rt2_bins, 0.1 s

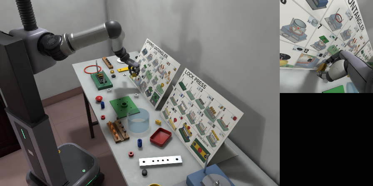R 485 -305 106, 0 -1 -100, 39 -92 1, 14, tips 13 20 105, 12 55 105, 6 38 52, -9 36 47. Base. Camera -580 -1142 887, 66 49 -57, 59 -81 -2

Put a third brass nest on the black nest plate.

0 123 146 128 128 128 141 253 128 128 128 128 128 128 128 128 128 128 128 128 128 128 128
